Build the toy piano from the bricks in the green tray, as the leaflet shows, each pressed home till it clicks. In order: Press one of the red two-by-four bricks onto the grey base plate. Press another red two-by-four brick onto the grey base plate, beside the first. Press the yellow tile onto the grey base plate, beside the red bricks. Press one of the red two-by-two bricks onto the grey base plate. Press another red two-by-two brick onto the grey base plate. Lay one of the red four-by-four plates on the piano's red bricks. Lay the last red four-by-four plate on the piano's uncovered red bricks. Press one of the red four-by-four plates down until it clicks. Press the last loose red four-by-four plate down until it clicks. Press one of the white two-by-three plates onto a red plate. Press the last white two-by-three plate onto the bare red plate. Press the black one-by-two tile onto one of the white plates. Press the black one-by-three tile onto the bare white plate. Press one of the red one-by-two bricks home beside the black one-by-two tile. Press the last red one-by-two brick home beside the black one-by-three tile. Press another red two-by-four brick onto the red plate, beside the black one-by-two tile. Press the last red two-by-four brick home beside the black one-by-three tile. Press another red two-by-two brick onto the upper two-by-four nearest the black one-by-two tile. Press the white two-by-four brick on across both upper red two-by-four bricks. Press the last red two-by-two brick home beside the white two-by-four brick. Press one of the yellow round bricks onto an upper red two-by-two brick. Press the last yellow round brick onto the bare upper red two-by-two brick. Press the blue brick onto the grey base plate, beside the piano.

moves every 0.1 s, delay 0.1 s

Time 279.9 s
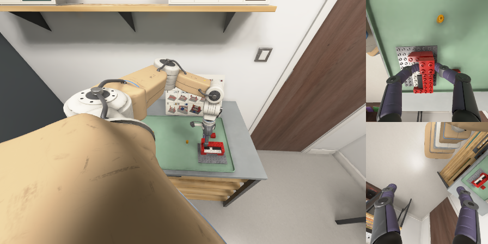C545 R585542223500600500446500584126t500426646i500574647e586475168 L531636351499600499504502600027t500522645i500479646e483544359 E558546

L499501499
L499501499
L499501499
L500501499
L500501499
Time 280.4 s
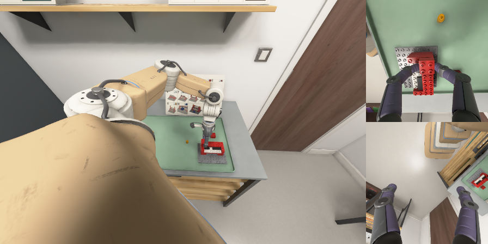C545 R585542223500600500446500584126t500426646i500574647e586475168 L531637351499600498504502600027t500522645i500478646e484545359 E558546

hold
L499500498
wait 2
L499499499t500494499i500510497
L499498499t500498500i500504499
Lt500501500i500499500
L499497499t500503500i500497500
L499492499t500504500i500496500e504494500
